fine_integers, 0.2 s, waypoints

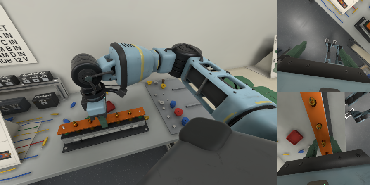R 467 -114 98, -1 -1 -100, -91 42 0, 40. L 399 290 291, 0 0 -100, 0 -100 0, 110. Base. Head -40 40. Camera 190 -54 441, 59 -49 -64, -64 -77 0
46681,-11374,9760,16915,-26327,152,3985,39931,29013,29144,31408,26,5,11000,0,0,0,-6959,6982

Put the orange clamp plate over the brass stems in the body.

46606,-11457,8754,16874,-26451,-19,2997,39938,28916,29149,31408,26,5,11000,2,9,-1,-6955,6982
